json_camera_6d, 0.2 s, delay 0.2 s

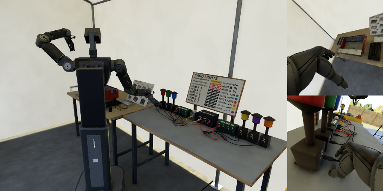R 163 122 2123, 41 80 44, 52 19 -83, 13, tips 14 21 91, 15 58 92, 5 36 62, -8 34 56, -18 33 50. L -740 -469 1994, 0 96 28, 4 28 -96, 81, tips 13 10 103, 18 -89 104, 3 -90 105, -11 -90 102, -24 -88 86. Base. Camera 1570, 0 -96 -28
{"right": {"position": [0.163, 0.122, 2.123], "rotation": [0.750, -0.566, 0.342, 0.522, 0.190, -0.831], "gripper": 0.013, "thumb": [0.014, 0.021, 0.091], "index": [0.015, 0.058, 0.092], "middle": [0.005, 0.036, 0.062], "ring": [-0.008, 0.034, 0.056], "little": [-0.018, 0.033, 0.050]}, "left": {"position": [-0.740, -0.469, 1.994], "rotation": [0.999, -0.013, 0.039, 0.041, 0.280, -0.959], "gripper": 0.081, "thumb": [0.013, 0.010, 0.103], "index": [0.018, -0.089, 0.104], "middle": [0.003, -0.090, 0.105], "ring": [-0.011, -0.090, 0.102], "little": [-0.024, -0.088, 0.086]}, "base": [0.000, 0.000, 0.000]}

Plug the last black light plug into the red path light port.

{"right": {"position": [0.163, 0.123, 2.121], "rotation": [0.750, -0.566, 0.342, 0.522, 0.189, -0.832], "gripper": 0.013, "thumb": [0.014, 0.021, 0.091], "index": [0.016, 0.057, 0.091], "middle": [0.005, 0.037, 0.061], "ring": [-0.008, 0.034, 0.056], "little": [-0.017, 0.033, 0.051]}, "left": {"position": [-0.740, -0.469, 1.994], "rotation": [0.999, -0.013, 0.039, 0.041, 0.279, -0.959], "gripper": 0.081, "thumb": [0.013, 0.010, 0.103], "index": [0.018, -0.089, 0.104], "middle": [0.003, -0.090, 0.105], "ring": [-0.011, -0.090, 0.102], "little": [-0.024, -0.088, 0.086]}, "base": [0.000, 0.000, 0.000]}
